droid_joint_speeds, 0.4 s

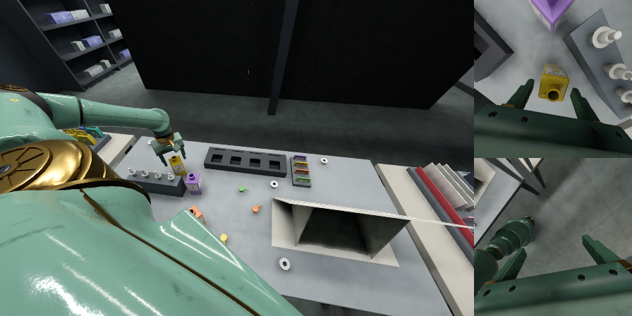R joints 109 13 67 106 23 131 8, 200 -583 439, 0 0 -100, 0 -100 0, 110. L joints 96 95 -124 101 102 -69 -83, 285 554 103, -1 0 -100, -94 33 1, 72. Torso joints 402. Base. Head 39 49. Camera 106 50 636, 51 42 -75, 63 -77 0

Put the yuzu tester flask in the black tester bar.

[0.00, 0.00, 0.00, 0.00, 0.00, 0.00, 0.00, 0.00, -0.09, -0.11, -0.08, -0.10, -0.04, 0.22, -0.06, 0.35, 0.000, 0.000, 0.000, 0.000, 0.00, 0.00]
